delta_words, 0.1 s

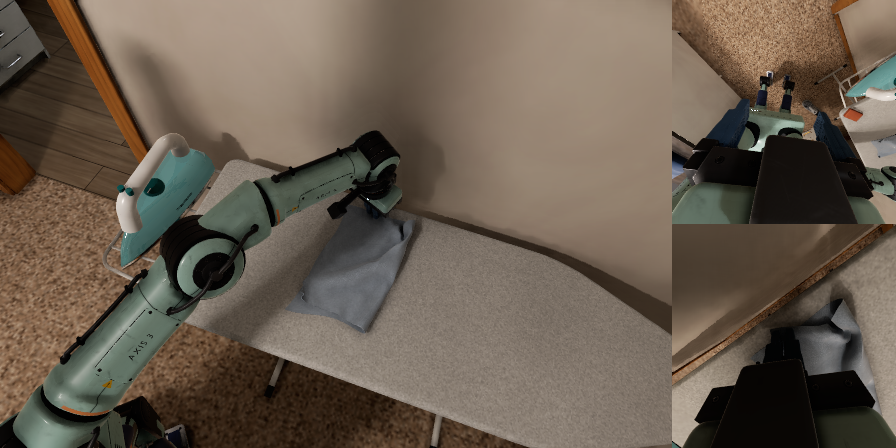R 134 695 449, 17 97 18, 74 0 -68, 7. L -631 412 243, 0 100 0, 89 0 45, 94. Camera 1596, 6 86 51, 100 -7 0

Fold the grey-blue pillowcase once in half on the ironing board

R left 2 down 4 away 1 tipaway 0 open 1 L right 0
